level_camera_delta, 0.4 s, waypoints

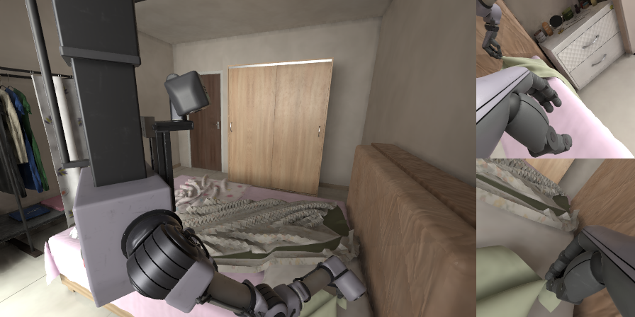R 426 746 653, 7 99 14, 46 -16 87, 0, tips 13 38 123, 20 48 125, 5 50 127, -11 47 122, -28 49 110. L -150 803 763, 10 99 -13, -83 16 54, 44, tips 15 -17 125, 23 -76 125, 5 -76 125, -13 -76 121, -34 -77 109. Base. Camera 1380, 0 25 97, 100 -1 0

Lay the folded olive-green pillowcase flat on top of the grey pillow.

R500500500t506530485i499482491m500486493r499501500l500501499 L500500500500500500501t500500500i500500500m500501500r500500500l500500500 B500500500
